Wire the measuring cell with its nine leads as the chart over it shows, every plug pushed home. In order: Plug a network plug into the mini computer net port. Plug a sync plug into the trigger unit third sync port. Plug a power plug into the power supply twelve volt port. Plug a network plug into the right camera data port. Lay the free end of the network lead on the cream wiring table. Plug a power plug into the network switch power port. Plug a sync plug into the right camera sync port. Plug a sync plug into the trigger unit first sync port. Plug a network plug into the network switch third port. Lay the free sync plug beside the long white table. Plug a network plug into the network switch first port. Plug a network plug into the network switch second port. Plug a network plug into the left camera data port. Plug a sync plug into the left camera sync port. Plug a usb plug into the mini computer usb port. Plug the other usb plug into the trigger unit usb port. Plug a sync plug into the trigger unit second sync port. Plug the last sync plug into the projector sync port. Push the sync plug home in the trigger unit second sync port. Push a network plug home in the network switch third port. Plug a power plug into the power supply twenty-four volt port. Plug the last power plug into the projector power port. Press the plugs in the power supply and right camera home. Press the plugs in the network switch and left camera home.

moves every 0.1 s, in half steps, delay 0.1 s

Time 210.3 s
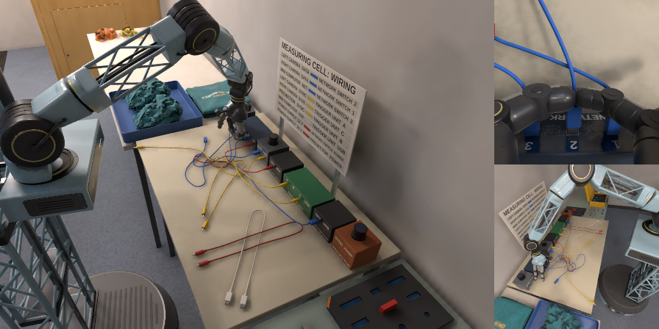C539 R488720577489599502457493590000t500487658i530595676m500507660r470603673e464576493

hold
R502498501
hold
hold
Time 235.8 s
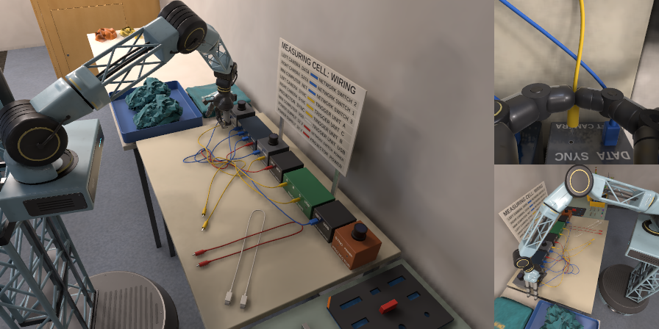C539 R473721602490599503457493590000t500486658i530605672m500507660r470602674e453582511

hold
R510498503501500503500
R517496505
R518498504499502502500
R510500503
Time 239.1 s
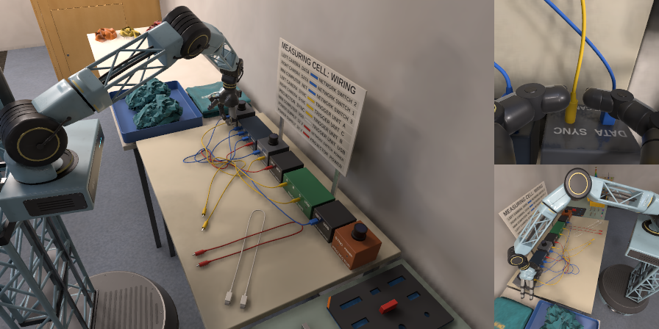C539 R478716604489599502451493587012t500481658i530620661m500516660r470624657e456586510

R500452414500518500500t500499500i500504496m500501500
R509468383500532500500t500495500m500505500
R511486371498542499500t500492500m500508500
R513498366498546499500t500491500m500509500
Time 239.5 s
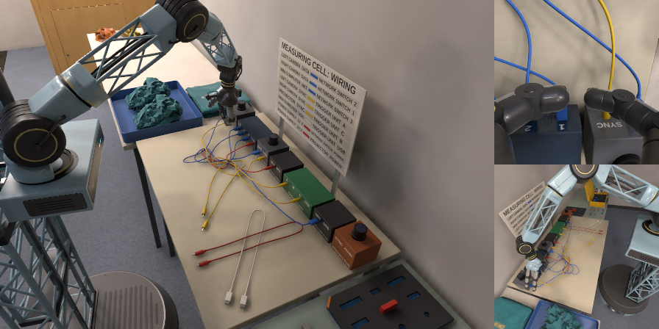C539 R478708586490599504465493593016t500479658i530624657m500519660r470625657e456570500

R515500366498548499500
R517500365496548499500
R519500366496548499500
R516500369496546499500
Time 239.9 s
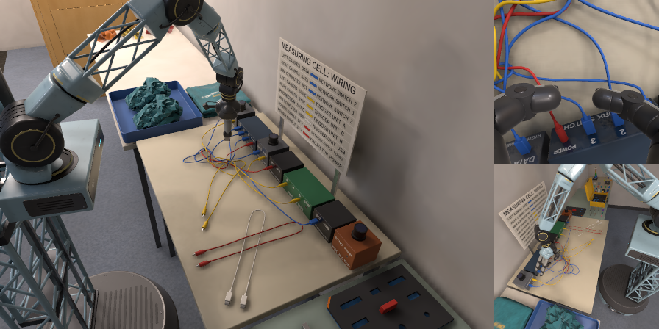C539 R482709559493600506498494600031t500472657i530625657m500526660r470625657e455555486

R517498367496546499500
R514498368498548499500
R514498370498548499500
R514498368496548501500
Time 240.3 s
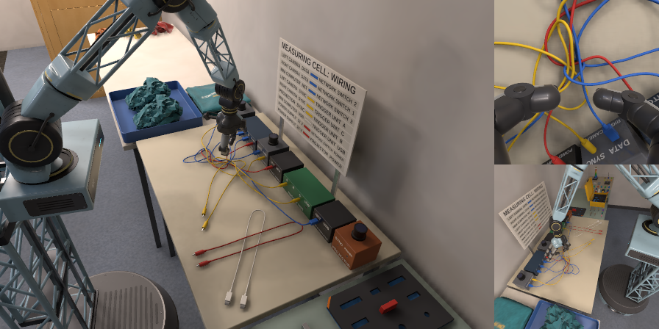C539 R485708532497600507532494595031t500472658i530625657m500526660r470625657e453544475

R516498369496546501500
R517500367496546499500
R515500366496546499500
R515500366496548501500
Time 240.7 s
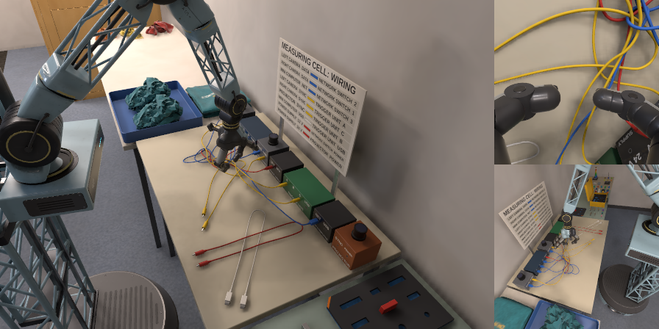C539 R488708505499600506561496579031t500472658i530625657m500526660r470625657e451537465

R517500367496548501500
R519502367496548501500
R518500369496546501500
R516500369497546501500
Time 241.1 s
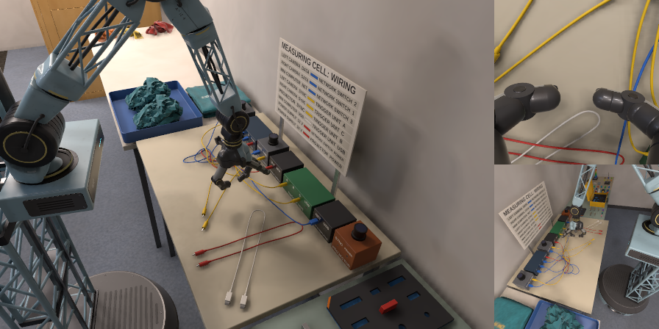C539 R492708478501600504584497554031t500472658i530625657m500526660r470625657e451534454

R514500368497548501500
R515500366496548501500
R514500368496546501500
R516498369496546501500
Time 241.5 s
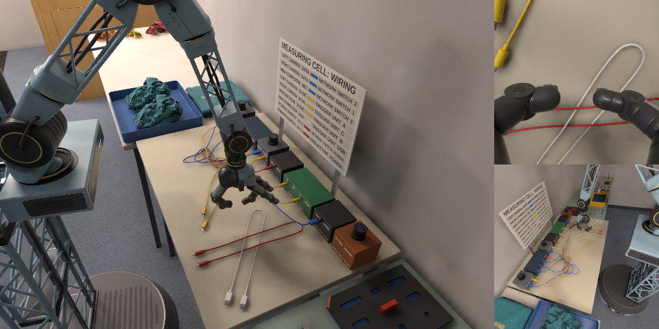C539 R495708451501600502597499523031t500472658i530625657m500526660r470625657e451532441

R517498367497548501500
R519498367497546501500
R517500367497542501500
R519502367497532501500
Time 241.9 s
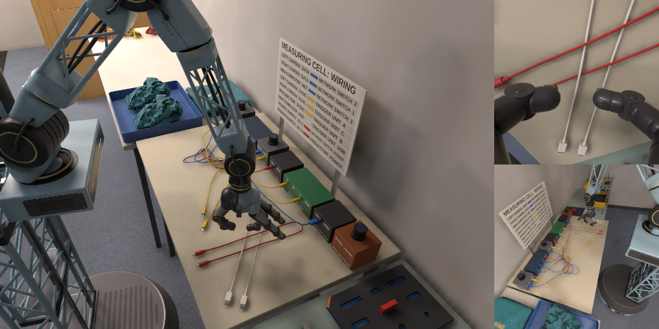C539 R498708424500600500599500490031t500472658i530625657m500526660r470625657e452533428

R517502367498522499500
R516504371498512499500
R513508378
R512522403
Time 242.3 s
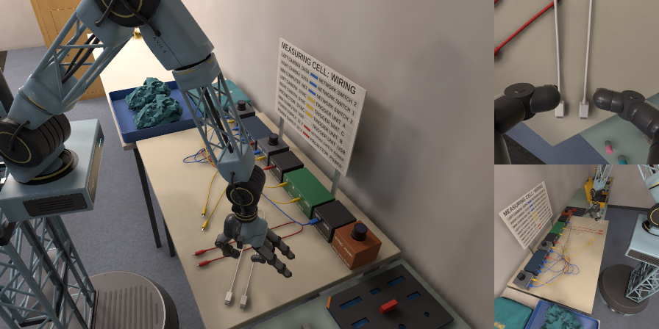C539 R502709397500600500597500476031t500472658i530625657m500526660r470625657e453535413

R509538432500500500500
R505542464
R502534486
R501518498
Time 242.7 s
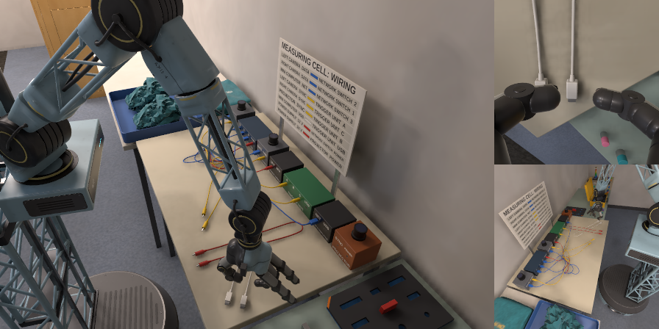C539 R503716385499600500597501476031t500472658i530625657m500526660r470625657e456542402

R500506500
hold
hold
R498510499500504500500t500504500m500498500
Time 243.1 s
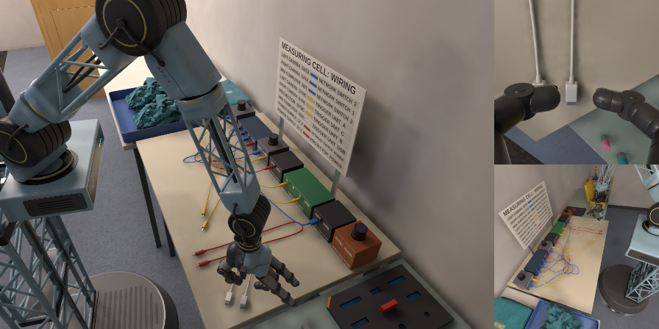C539 R503717385500600500597500476031t500472658i530625657m500526660r470625657e457543401

R496522499500508500500t500507500m500495500
R494534498500512500500
R494536498500514500500t500504500m500495500
R496534499500514500500t500502500m500495500
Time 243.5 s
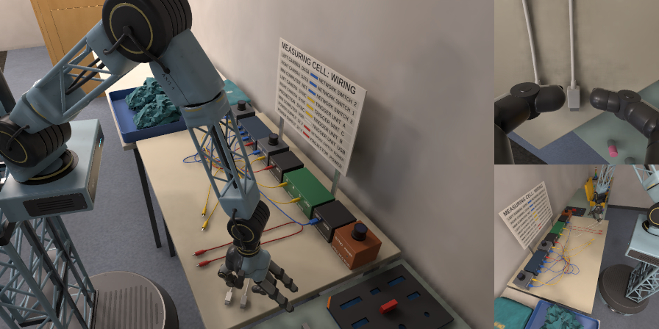C539 R503722384499600500595500470022t500477658i530625657m500522660r470625657e460546401

R496530499500510500500t500502500
R498524499t500502500m500497500
R500516500t500500499i500499501m500497499r500499501
Rt500499500i500500501m500499500r500499500
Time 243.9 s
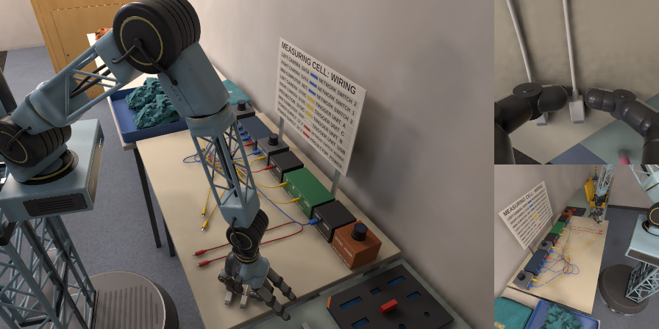C539 R502728384499600500593501464016t500479658i530625657m500518660r470625657e463551400

Rt500500499m500499500
Rt500503499i500496504m500496498r500496503
Rt500505498i500493506m500492496r500494505
Rt500507497i500491508m500489495r500493506
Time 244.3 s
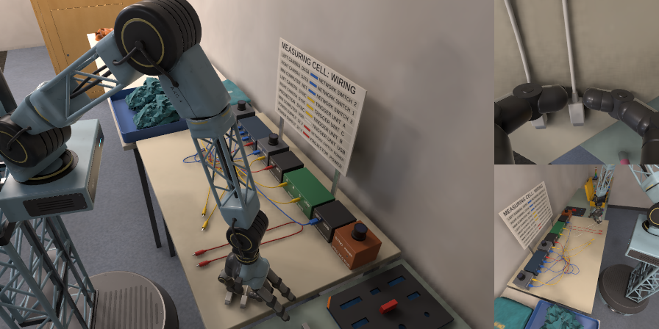C539 R502729384499600500593500464012t500480657i530623659m500515659r470622658e464552400

Ri500490507r500492506
Rt500505498i500492506m500494498r500492506
Rt500503500i500493505m500498501r500492505
R497502501500500500500t500503500i500492505m500499501r500492505
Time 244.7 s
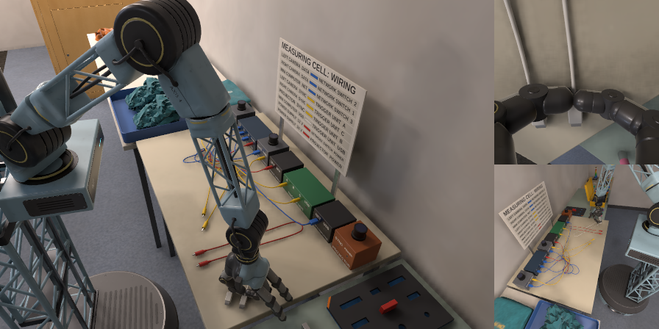C539 R502728384500600500593500464000t500485655i530615665m500506655r470613666e463551400

R497498501t500503500i500494504m500498501r500492505
R497494501t500504500i500494504m500497500r500494504
R500486500t500505499i500492505m500495499r500494504
R500478500t500506498m500494497r500493504
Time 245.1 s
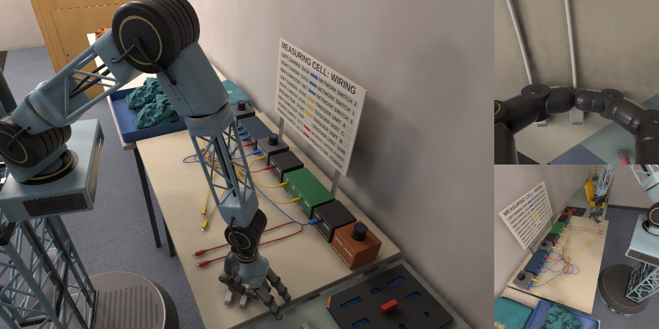C539 R502727384500600500593500464000t500487656i530610669m500506657r470605671e463551400

R500504500500500500500i500494503m500493497r500493504
Rt500506498i500495503r500494503
Ri500495503m500492497r500495502
Ri500493504
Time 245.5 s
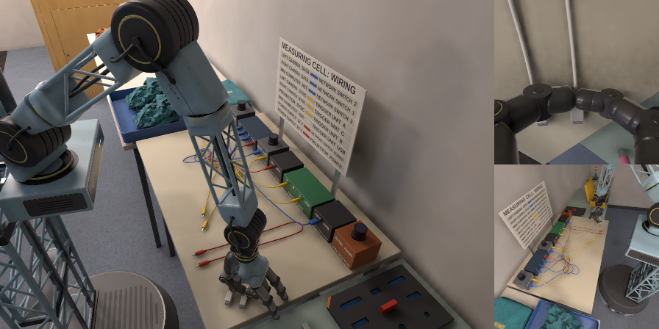C539 R502727384501600499593499464000t500488657i530603672m500506657r470597675e462550400

Rt500506497i500496502
Rm500491496
R497504501499500502500i500496502
R497508501498500499500i500495502
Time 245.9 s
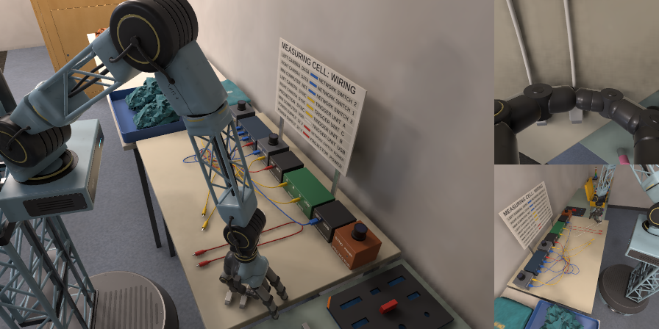C539 R502727384502600499593498464000t500488657i530603673m500506658r470595676e462550400

R497510501497500495500
R497510501497500495500t500506497m500492496
R498510499497500495500t500504498m500496498r500503499
R498510499t500502499i500499501m500497500r500505498
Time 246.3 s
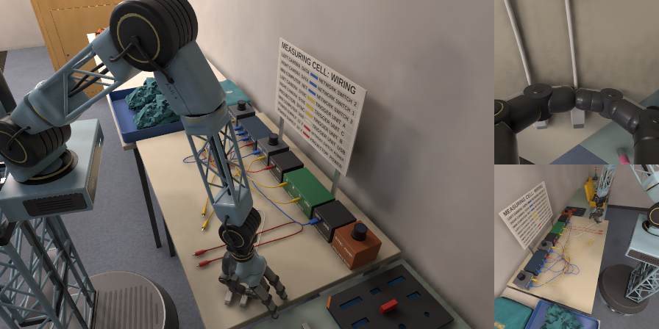C539 R502728385506600497593494464000t500488657i530601673m500506657r470595676e462550400

Rt500498500i500506497m500503501r500513494
Rt500491501i500512493m500511503r500517490
Rt500488501i500519487m500515503r500521486
R501506498500500500500i500517488m500517504r500519486
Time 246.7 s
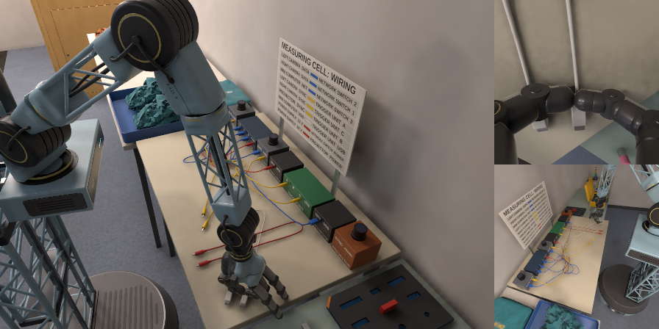C539 R502728385507600497593493464001t500484657i530608670m500508655r470609669e462550400

Rt500492501i500514489m500517506
Rt500496500m500509503
Rt500497501m500501501
hold
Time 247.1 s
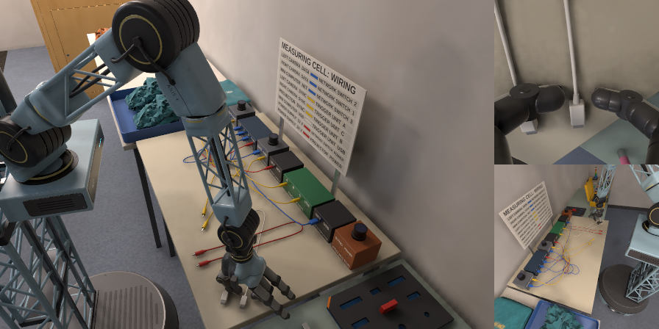C539 R502729384507600497593493464025t500476657i530624658m500525661r470625657e463550400

Rt500498501m500497499
hold
hold
Rt500499501
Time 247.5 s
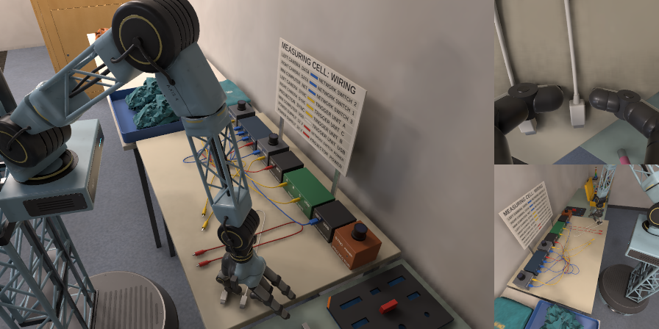C539 R502729384507600497593493464024t500475657i530625657m500522660r470625657e463550400

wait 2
R499500502499488497500
R499500502499478496500
R500500500499482497500
hold
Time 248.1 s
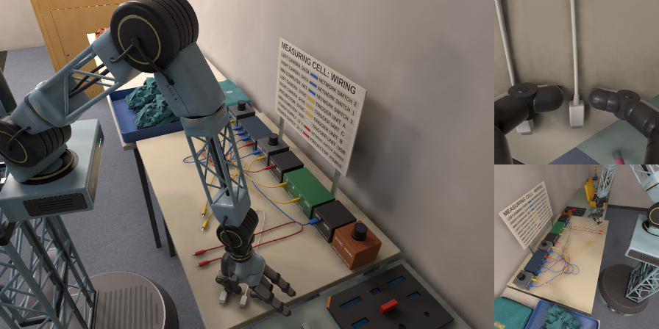C539 R502729385508600497595491471024t500475658i530625657m500522660r470625657e462550399

R502502501500498500500t500500501
hold
Rt500503500m500497500
Rt500505500m500495500
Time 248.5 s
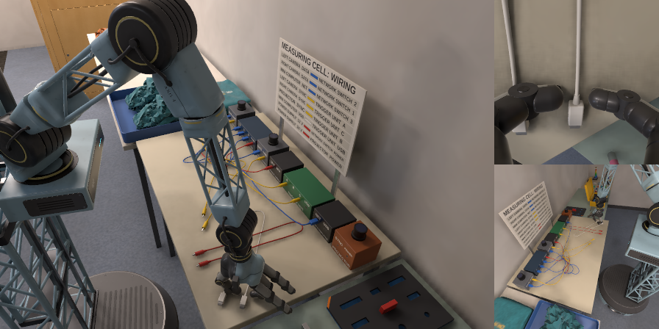C539 R502729385508600497596491475024t500475658i530625657m500522660r470625657e462550398

hold
Rt500504500m500495500
Rt500503500m500495500
Rt500503500m500495500
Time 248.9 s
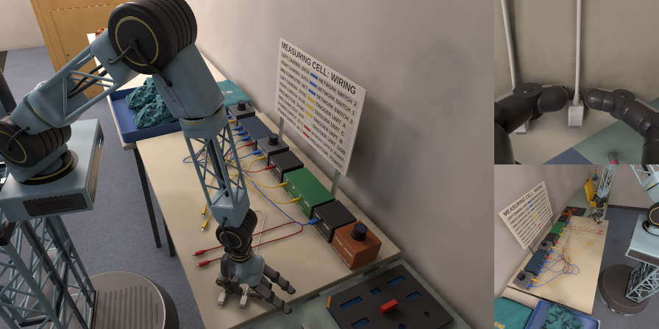C539 R502729384508600497596491474014t500480657i530625657m500517660r470625657e462550398

Rt500503500m500495500
Rt500504500m500495500
Rt500504500m500495500
Rt500504500m500495500
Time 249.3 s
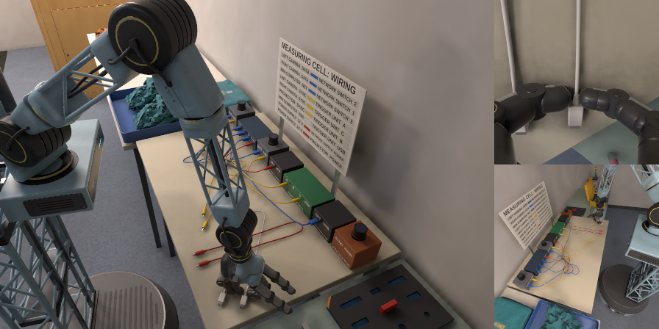C539 R502729384508600497596491474006t500483658i530625657m500512660r470625657e462550398

Rt500504500
Rt500500499m500498499
Rt500503498i500496503m500494497r500498502
Ri500494505r500496504
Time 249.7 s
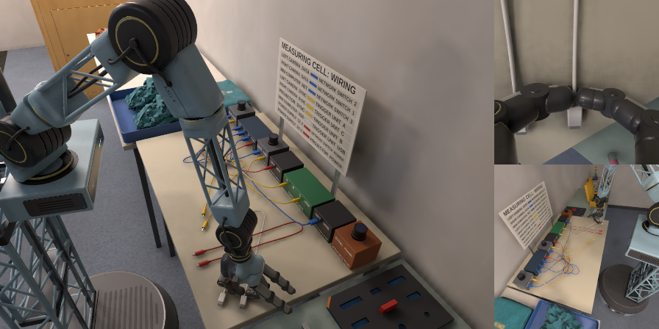C539 R502729385508600497596491474000t500485658i530625657m500509661r470625657e462550398

R500498500i500494505r500495505
R500494500t500503499i500495504r500495504
R500488500i500495504
R500480500i500495504r500498501
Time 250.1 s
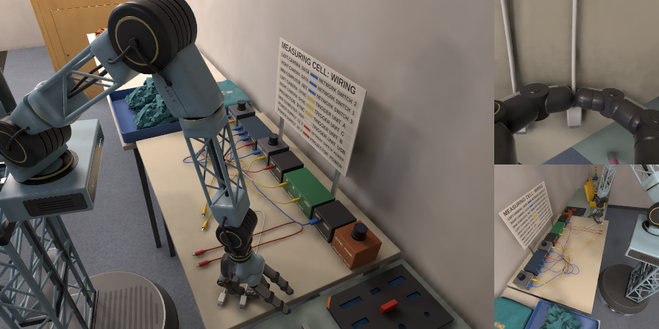C539 R502729384508600497596491474000t500485658i530619662m500508660r470620661e462550398

R500472500
R500468500i500497503
R500476500
R500488500
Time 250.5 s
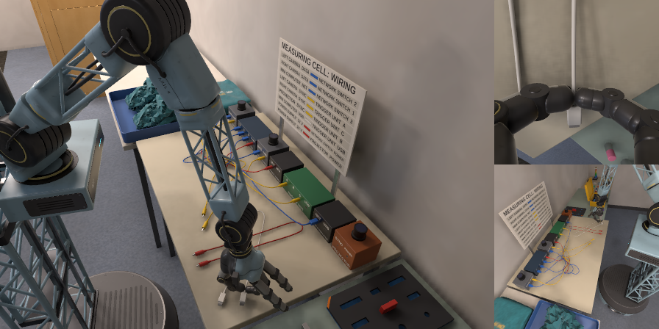C539 R502724384509600497596491474000t500485658i530614665m500508660r470612667e459546399

Ri500501499r500505496
Ri500503497
hold
R500494500i500499500
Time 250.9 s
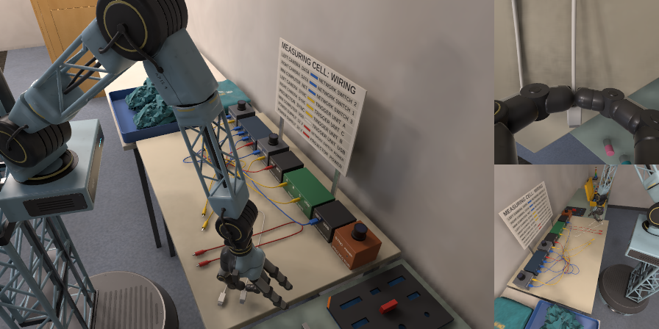C539 R502722384508600497596491474000t500485658i530614666m500508660r470613667e458545400

R500484500500496500500
R501466503500484500500
R508448509502466501500
R521444521503448499500
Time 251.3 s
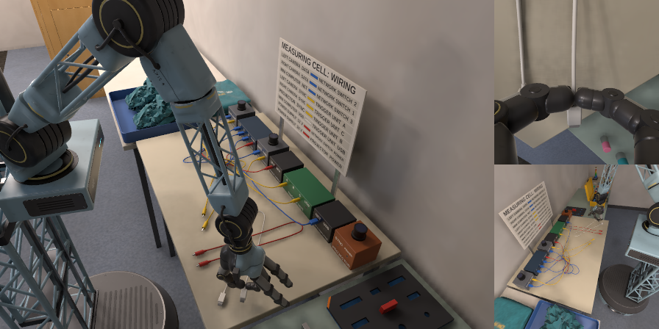C539 R502719385509600497597491479000t500485658i530613666m500508660r470613667e456542399

R535454534504434499500
R546470546504424501500
R553484550504420501500
R554494555504422501500
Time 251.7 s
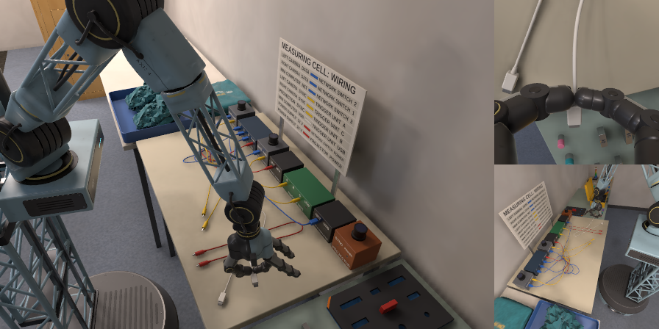C539 R508709391509600503597491522000t500485658i530613666m500508660r470613667e450538394

R556498555504422501500
R558500556503422503500
R556502555503422503500
R555502557502422501500
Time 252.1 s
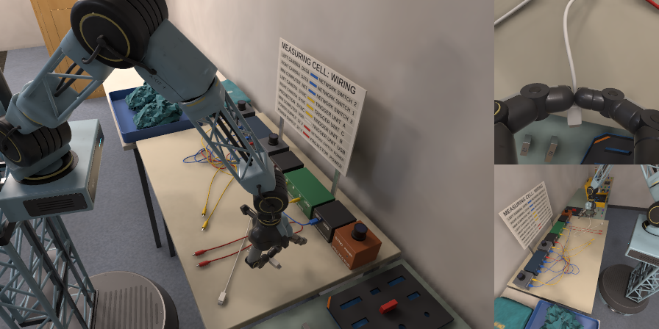C539 R520709402503600508570492571000t500485658i530613666m500508660r470613667e453544389

R555500557502422501500
R555500557501424503500
R558502556501424503500t500503498i500498501m500495497
R558506554501426503500t500504498i500497503m500494497r500503497
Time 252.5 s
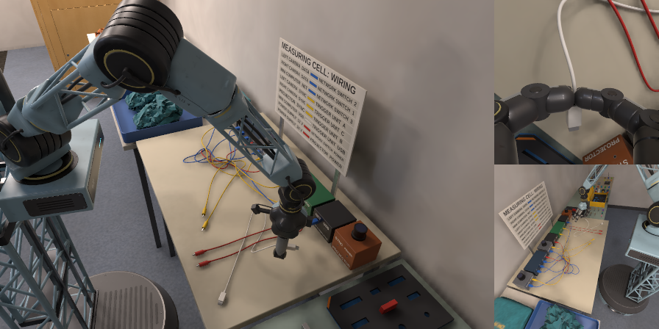C539 R531709414496599509522492597000t500486658i530613666m500507660r470613667e460553386

R558510554499428502500i500495503m500493496r500502498
R555520551499440502500t500505498i500494504r500501499
R553528544500454500500m500492495
R546534533500472500500t500506497i500495503m500491495r500502498
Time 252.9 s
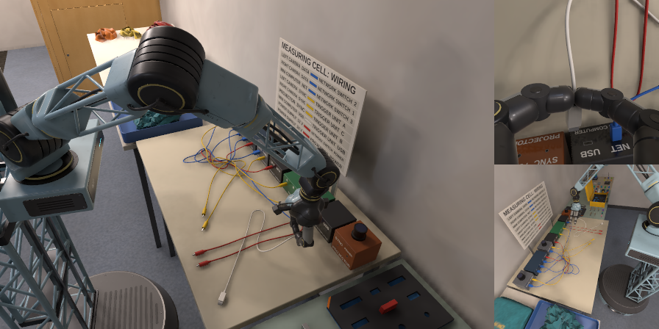C539 R542711425490599506473491596000t500486658i530608669m500507660r470610669e469566389

R539534523498486499500i500494503m500490494r500502499
R528528517t500507497i500493504m500489494r500501499
R518520510t500507496i500494503m500488493r500502499
R510510503i500494503r500501499
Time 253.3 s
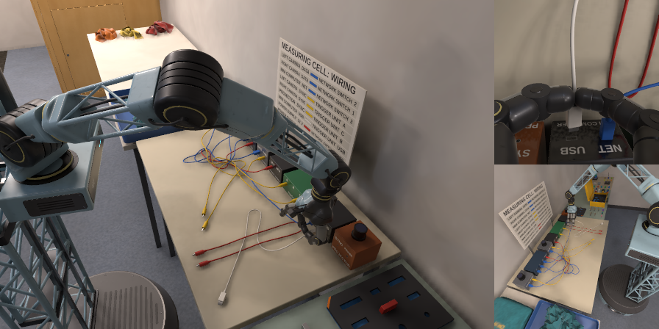C539 R551718430488599504460491591000t500486658i530602673m500507660r470608670e475576393

hold
hold
Ri500498501r500502498
R500500500
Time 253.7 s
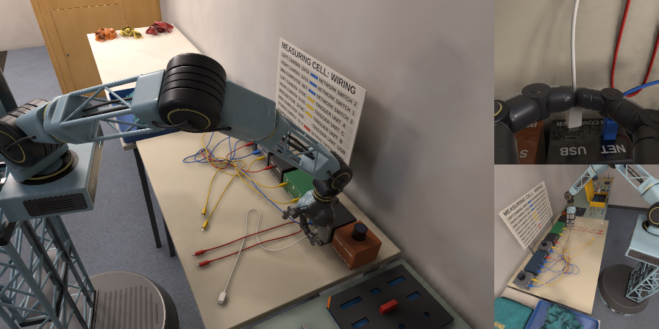C539 R552719431489599504460492591000t500487658i530597675m500507660r470605672e476577394

R504502499508498502500
R513506500520496509500
R518506497526496512500
R517504499522496509500
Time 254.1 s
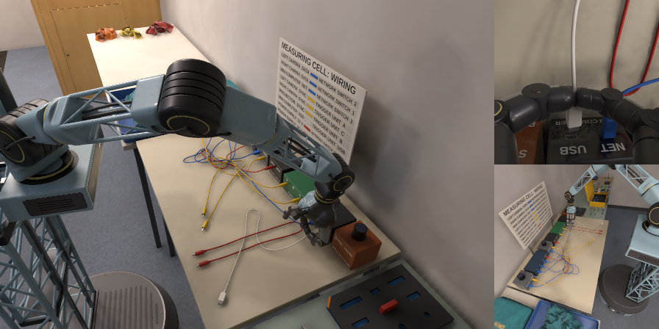C539 R553719431487599510459486590000t500487658i530595676m500507660r470602674e477581391

R511500504515498505500
R507498504
R506502502
R505504504
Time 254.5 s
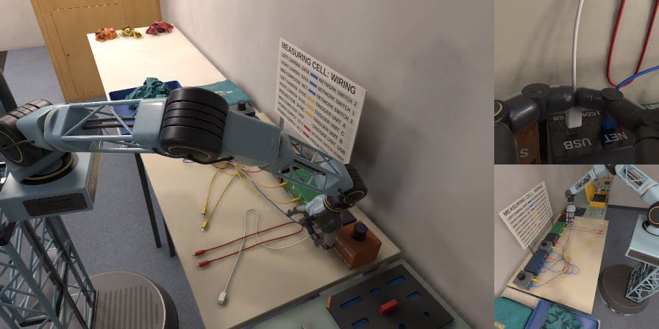C539 R555720432482596520458474587000t500487658i530595676m500507660r470602674e477589385

R505504506500498500500
R505500504
R507496504500496500500
R507496504500494500500
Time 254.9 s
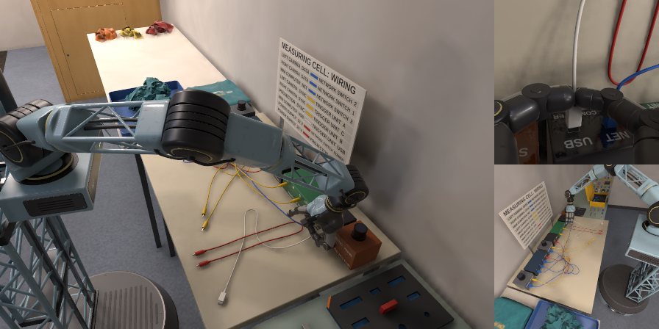C539 R556720432481596520458473587000t500487658i530595676m500507660r470602674e478590386

R507496504
hold
hold
hold
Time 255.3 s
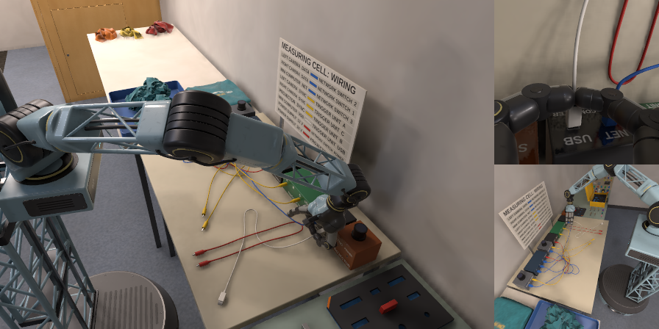C539 R557720432480596520456473586000t500487658i530595676m500507660r470602674e478591387

R508498507500496500500
R512496510500492500500
R513498512501492498500
R515498511
